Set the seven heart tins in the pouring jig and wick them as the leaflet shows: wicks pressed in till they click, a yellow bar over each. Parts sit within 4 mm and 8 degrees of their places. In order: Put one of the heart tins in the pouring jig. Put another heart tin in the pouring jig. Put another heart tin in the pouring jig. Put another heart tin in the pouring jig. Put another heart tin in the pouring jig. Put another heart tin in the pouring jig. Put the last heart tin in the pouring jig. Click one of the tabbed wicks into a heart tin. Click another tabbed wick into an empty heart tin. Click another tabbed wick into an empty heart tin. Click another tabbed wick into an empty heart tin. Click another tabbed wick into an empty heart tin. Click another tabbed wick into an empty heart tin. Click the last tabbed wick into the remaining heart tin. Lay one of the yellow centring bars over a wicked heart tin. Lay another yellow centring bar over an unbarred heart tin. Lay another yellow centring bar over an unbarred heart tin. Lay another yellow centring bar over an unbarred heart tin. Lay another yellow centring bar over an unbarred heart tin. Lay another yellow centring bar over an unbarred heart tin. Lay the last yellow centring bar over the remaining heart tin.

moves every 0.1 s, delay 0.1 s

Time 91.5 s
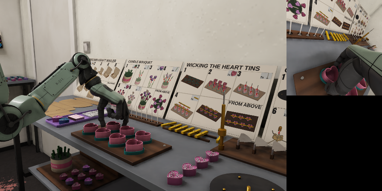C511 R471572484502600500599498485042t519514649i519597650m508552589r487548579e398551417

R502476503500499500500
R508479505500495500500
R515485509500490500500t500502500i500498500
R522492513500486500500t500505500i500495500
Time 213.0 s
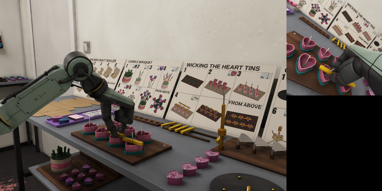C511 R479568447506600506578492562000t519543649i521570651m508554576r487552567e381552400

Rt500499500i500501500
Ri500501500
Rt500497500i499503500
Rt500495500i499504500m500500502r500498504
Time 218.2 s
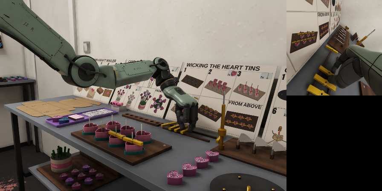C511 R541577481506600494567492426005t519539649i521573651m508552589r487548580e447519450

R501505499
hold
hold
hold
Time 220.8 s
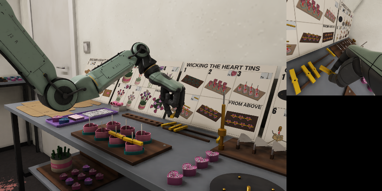C511 R527561478509600497590491458000t519542649i522568651m508554576r487551568e432536439

R478493495500482501500
R477494495500483501500
R475495495500484500500
R473496494500483500500
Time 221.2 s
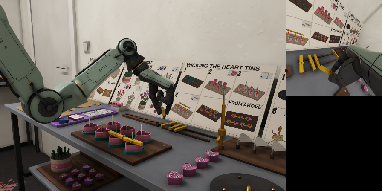C511 R517558477509600499598491483000t519542649i522568651m508554576r487552567e424542431

R471496492500483501500
R469497490500483501500
R468499490500483501500
R466501490500484501500
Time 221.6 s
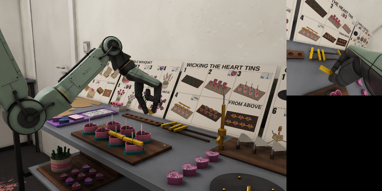C511 R504556473509600501599491510000t519542649i522568651m508554576r487552567e414548422

R464500490500484501500
R463499489500483501500
R464500488500483501500
R465502487500484501500
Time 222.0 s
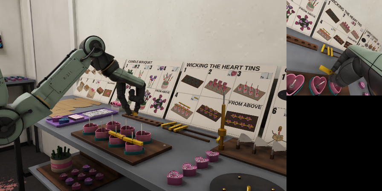C511 R488556469509600503593491535000t519542649i522568651m508554576r487552567e402551412

R467502488500486501500
R469501489500487502500
R472500491500488502500
R476501492500489501500
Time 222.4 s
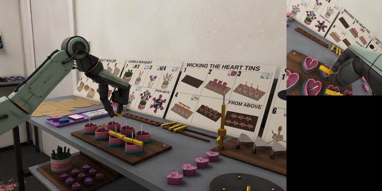C511 R473556464507600505584491554000t519542649i522568651m508554576r487552567e390553403

R481501493500490501500
R486501495500492501500
R490504498500495501500
R493507499
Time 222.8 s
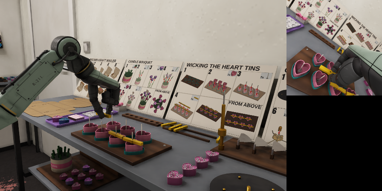C511 R466557462506600506576492565000t519542649i522568651m508554576r487552567e384552399

R497507499
R499506499
hold
hold
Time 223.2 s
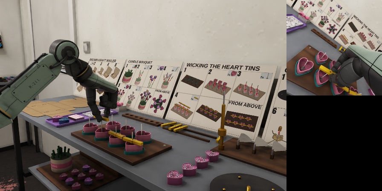C511 R464559461505600506575492565000t519542649i522568651m508554576r487552567e381552397

hold
R500501501
R501504501500502500500
R501505501500503500500
R500505501
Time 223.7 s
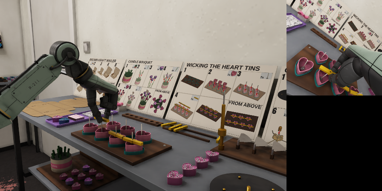C511 R464560462505600506576492564000t519542649i522568651m508554576r487552567e380552397

R500504501
R500504501
R500504500
R500504500
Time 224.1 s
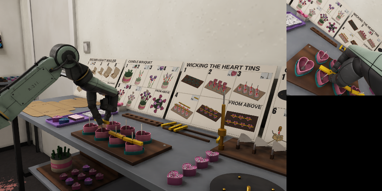C511 R464562462506600506577492563000t519542649i522568651m508554576r487552567e379552396

R500504500
R500505500
R500505500
R500504500
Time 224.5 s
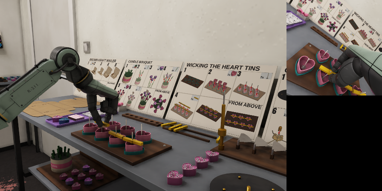C511 R465564462506600506577492563000t519542649i522568651m508554576r487552567e378552396

R500504500
R500504500
R500504500
R500504500
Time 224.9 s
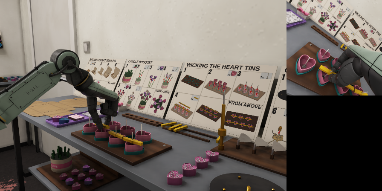C511 R465566462506600506577492563000t519542649i522568651m508554576r487552567e377552395

R500504500
R500503500
R500502500
hold
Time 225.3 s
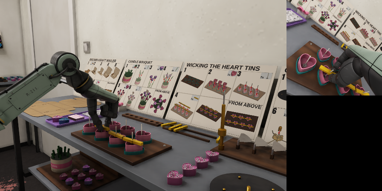C511 R465568462506600506577492563000t519542649i522568651m508554576r487552567e377552394

hold
Rt502508498i501492498
Rt501503499i501497499
Rt500499500i500500499
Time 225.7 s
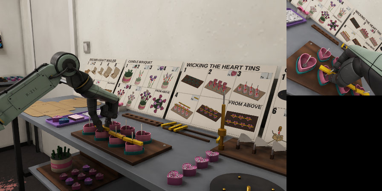C511 R465568462506600506577492563000t519542649i521568651m508554576r487552567e376552394

Ri500501500
Rt500499500
Ri500501500
Rt500497500i500502500
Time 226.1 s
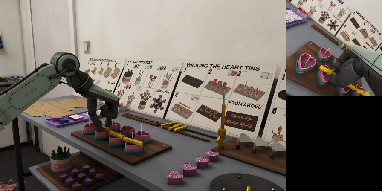C511 R465568462506600506577492563002t519540649i521570651m508554576r487552567e376552394

Rt500495500i499506499m500500502r500499503
Rm500497505r500498506
Rt500498500i499504500m500499508r500499506
Rt500501500i500501500m500500505r500499507
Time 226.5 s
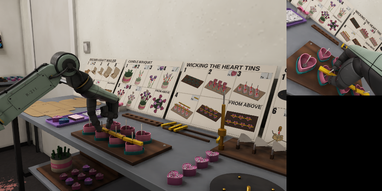C511 R465568462506600506577492563009t519536649i521575650m508552579r487551572e376552394

Rm500500503r500499506
Rm500500503r500498505
hold
Rm500500503
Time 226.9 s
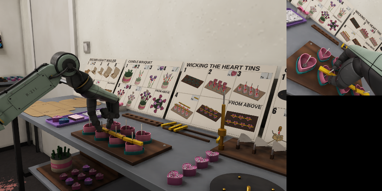C511 R465568462506600506577492563007t519537649i521576650m508552584r487549579e376552394

Rm500500503r500500501
R500495499
R500488499m500500503
R500481500m500501502
R502477500500501500500
